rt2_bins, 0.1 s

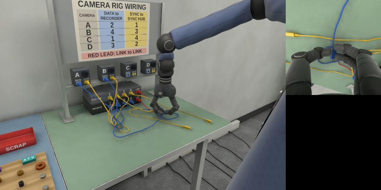R 743 -229 835, 4 -6 -100, 85 53 0, 5, tips 0 -15 158, 15 9 161, -15 16 161. Base. Camera 63 336 1296, 78 -50 -38, -53 -85 2

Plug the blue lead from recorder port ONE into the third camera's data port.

0 120 132 128 128 128 117 255 128 128 128 128 128 128 128 128 128 128 128 128
